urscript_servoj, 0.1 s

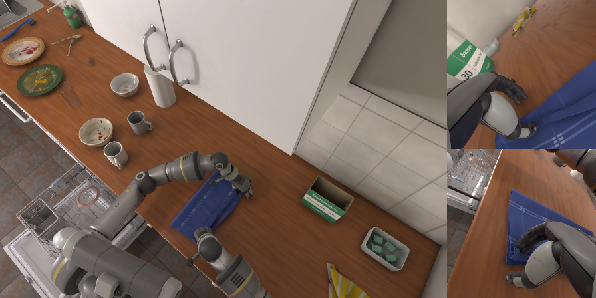R joints 126 50 -73 135 -91 75 -160, 543 -65 21, -6 -12 -99, 41 90 -14, 36, tips 12 15 104, 20 63 105, 5 64 105, -8 34 55, -18 33 50. L joints 124 13 -71 61 103 -68 -40, 803 -66 20, 1 -12 -99, -13 98 -12, 36, tips 12 -15 104, 20 -63 106, 5 -64 105, -8 -33 55, -18 -33 50. Torso joints 90. Camera 430 -286 1125, 39 33 -86, 63 -78 -2
servoj([2.1990, 0.8742, -1.2695, 2.3524, -1.5840, 1.3004, -2.7850]) # right
rq_move(142) # right
set_thumb([0.012, 0.015, 0.104]) # right
set_index([0.020, 0.063, 0.105]) # right
set_middle([0.005, 0.064, 0.105]) # right
set_ring([-0.008, 0.034, 0.055]) # right
set_little([-0.018, 0.033, 0.050]) # right
servoj([2.1583, 0.2320, -1.2349, 1.0565, 1.8033, -1.1824, -0.6983]) # left
rq_move(142) # left
set_thumb([0.012, -0.015, 0.104]) # left
set_index([0.020, -0.063, 0.106]) # left
set_middle([0.005, -0.064, 0.105]) # left
set_ring([-0.008, -0.033, 0.055]) # left
set_little([-0.018, -0.033, 0.050]) # left
set_torso([0.090])

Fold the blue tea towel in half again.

servoj([2.1972, 0.8858, -1.2667, 2.3562, -1.5833, 1.3013, -2.7843]) # right
set_thumb([0.013, 0.015, 0.104]) # right
servoj([2.1577, 0.2209, -1.2330, 1.0448, 1.8020, -1.1786, -0.6892]) # left
rq_move(144) # left
